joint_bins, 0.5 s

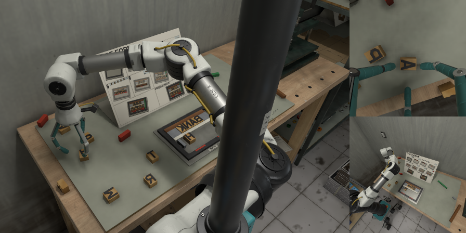R joints 108 17 -110 74 -73 80 105, 598 7 61, 0 0 -100, -60 80 0, 60, tips 0 -36 200, 31 18 200, -32 18 200. Torso joints 318. Base. Camera -117 242 854, 53 -52 -67, -66 -75 5

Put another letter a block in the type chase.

122 127 125 129 124 121 129 88 128 128 128 128 128 128 128 128 128 128 128 128 128
